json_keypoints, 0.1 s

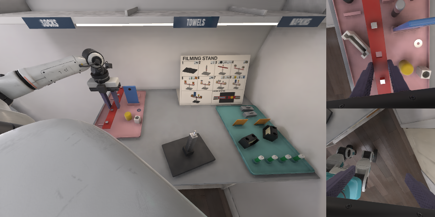R 281 -264 1108, -17 0 -98, 2 -100 0, 128. L 311 537 937, 0 0 -100, 65 -76 0, 36. Base. Head 38 45. Camera 134 50 1358, 56 44 -71, 62 -79 0
{"right": {"points": [301.5, -263.7, 1226.5, 279.6, -189.5, 1108.6, 281.9, -337.5, 1108.0]}, "left": {"points": [311.5, 537.1, 1056.9, 329.4, 516.3, 936.8, 293.1, 558.5, 937.0]}, "base": [0.0, 0.0, 0.000], "head": [0.665, 0.786]}

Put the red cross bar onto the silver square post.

{"right": {"points": [301.2, -264.0, 1226.4, 279.4, -189.8, 1108.6, 281.8, -337.7, 1107.9]}, "left": {"points": [310.5, 536.2, 1065.9, 317.1, 529.0, 945.9, 303.7, 544.5, 945.9]}, "base": [0.0, 0.1, 0.000]}
